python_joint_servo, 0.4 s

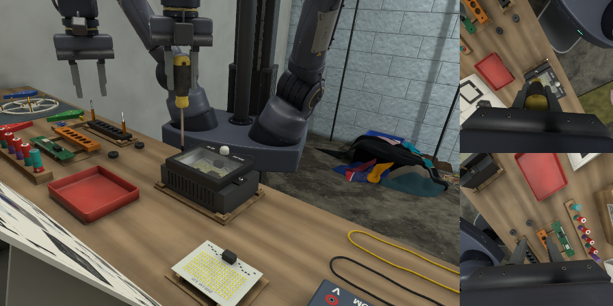R joints 25 15 41 96 -29 80 -23, 424 -229 973, 0 0 -100, 72 -70 -1, 39. L joints -22 31 24 78 -26 88 -97, 429 3 1020, 0 -1 -100, -57 82 0, 33. Torso joints 405. Base. Camera 978 285 1163, -86 -27 -43, -32 94 5
right.servo_j([0.439, 0.261, 0.722, 1.674, -0.513, 1.400, -0.404])
right.gripper.move(0.039)
left.servo_j([-0.389, 0.540, 0.413, 1.358, -0.449, 1.542, -1.691])
left.gripper.move(0.033)
torso.move(0.405)
base.move(0.000, 0.000, 0.000)

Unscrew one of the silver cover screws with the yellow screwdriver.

left.servo_j([-0.382, 0.541, 0.411, 1.369, -0.452, 1.528, -1.693])
left.gripper.move(0.000)
